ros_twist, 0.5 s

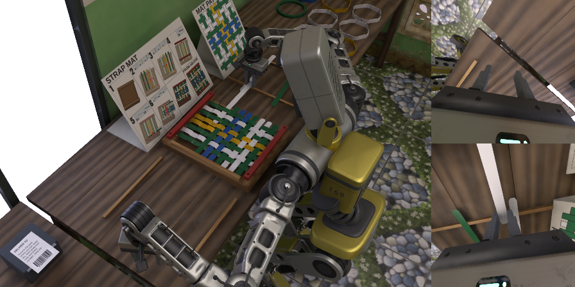R 441 -268 53, 0 0 -100, 100 3 0, 18. L 257 538 106, 0 0 -100, 88 48 0, 50. Base. Camera -202 878 1206, 38 -53 -76, -82 -58 0

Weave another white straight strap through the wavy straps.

right_twist: {linear: {x: -0.003, y: 0.026, z: 0.000}, angular: {x: 0.00, y: 0.00, z: 0.00}}
right_gripper: {position: 0.014}
left_twist: {linear: {x: 0.000, y: 0.000, z: 0.000}, angular: {x: 0.00, y: 0.00, z: 0.00}}
left_gripper: {position: 0.050}
cmd_vel: {linear: {x: 0.000, y: 0.000}, angular: {z: 0.000}}
